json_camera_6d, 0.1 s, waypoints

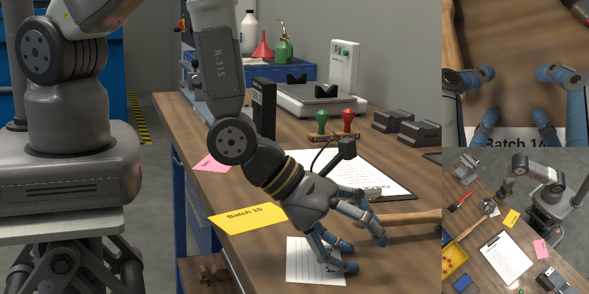R 192 131 688, 77 63 9, -53 71 -46, 58, tips 0 -36 123, 36 0 123, 0 35 123, -35 0 123. Camera 357, -1 -96 -29
{"arm": {"position": [0.192, 0.131, 0.688], "rotation": [0.347, -0.306, -0.886, -0.531, 0.715, -0.455], "gripper": 0.058, "thumb": [0.000, -0.036, 0.123], "index": [0.036, 0.000, 0.123], "middle": [0.000, 0.035, 0.123], "ring": [-0.035, 0.000, 0.123]}}

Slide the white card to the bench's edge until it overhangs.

{"arm": {"position": [0.192, 0.131, 0.689], "rotation": [0.336, -0.308, -0.890, -0.526, 0.722, -0.449], "gripper": 0.059, "thumb": [0.000, -0.036, 0.123], "index": [0.036, 0.000, 0.123], "middle": [0.000, 0.036, 0.123], "ring": [-0.035, 0.000, 0.123]}}
